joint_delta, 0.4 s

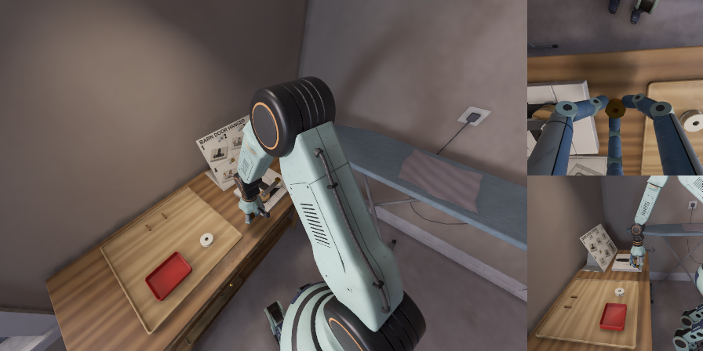R joints -9 34 117 -3 22 -70, 409 67 85, -1 0 -100, 15 99 0, 24, tips 0 -20 146, 17 10 146, -18 9 146. Torso joints 282. Base. Camera 43 178 790, 60 -27 -75, -42 -91 0

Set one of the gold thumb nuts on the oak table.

R497542496499461616486t500505498i492495497m507499498 B500500500
